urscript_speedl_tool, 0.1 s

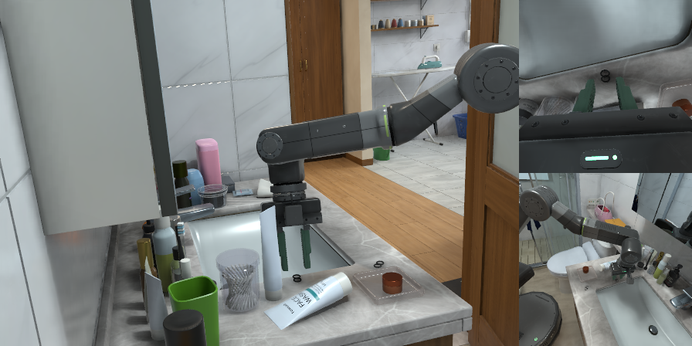R 39 407 849, 2 97 -26, 100 0 8, 32. Camera 440, -2 26 97, 100 8 0

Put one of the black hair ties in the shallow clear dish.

speedl(in_tool([0.009, -0.006, 0.042, 0.00, 0.00, 0.00]), a=5)
rq_move(181)
